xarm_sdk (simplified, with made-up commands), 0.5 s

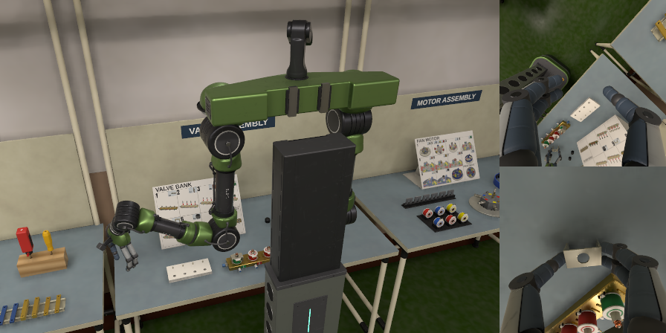R 435 -157 851, 0 0 -100, -73 -68 0, 47, tips 0 -32 145, 12 32 147, -12 32 147. L 123 581 1137, 0 0 -100, 82 57 0, 60, tips 0 39 145, 12 -38 146, -12 -38 147. Base. Camera -1059 483 2111, 84 -26 -48, -30 -95 0
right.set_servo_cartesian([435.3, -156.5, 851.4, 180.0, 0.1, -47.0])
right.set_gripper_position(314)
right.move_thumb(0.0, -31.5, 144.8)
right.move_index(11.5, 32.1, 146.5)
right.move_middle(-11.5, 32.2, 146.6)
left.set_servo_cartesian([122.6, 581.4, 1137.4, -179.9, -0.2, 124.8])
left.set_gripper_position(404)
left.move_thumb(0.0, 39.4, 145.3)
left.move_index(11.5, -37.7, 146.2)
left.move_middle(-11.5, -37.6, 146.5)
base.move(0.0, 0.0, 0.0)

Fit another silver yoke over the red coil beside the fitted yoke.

right.set_servo_cartesian([433.3, -155.0, 870.6, 180.0, -0.3, -45.5])
right.set_gripper_position(213)
right.move_thumb(0.0, -5.8, 135.9)
right.move_index(11.5, 10.0, 140.5)
right.move_middle(-11.5, 10.2, 140.6)
left.set_servo_cartesian([122.5, 581.5, 1137.4, -179.9, -0.2, 124.8])
left.set_gripper_position(406)
left.move_index(11.5, -37.1, 146.2)
left.move_middle(-11.5, -37.9, 146.6)
base.move(-0.2, 0.0, 0.0)
